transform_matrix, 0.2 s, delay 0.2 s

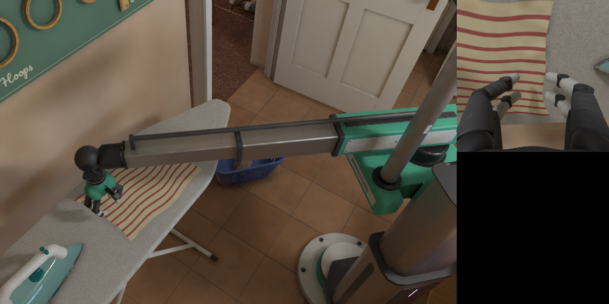R 105 1047 937, 0 0 -100, -68 74 0, 42, tips 18 -29 147, 18 29 147, -18 29 147, -18 -29 147. Camera -599 818 2054, 60 -15 -79, -20 -98 3
matrix: -0.736 -0.677 0.001 0.105 -0.677 0.736 0.002 1.047 -0.002 0.001 -1.000 0.937; gripper: 0.042; thumb: 0.018 -0.029 0.147; index: 0.018 0.029 0.147; middle: -0.018 0.029 0.147; ring: -0.018 -0.029 0.147

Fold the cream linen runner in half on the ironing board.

matrix: -0.736 -0.677 0.001 0.105 -0.677 0.736 0.002 1.047 -0.002 0.000 -1.000 0.893
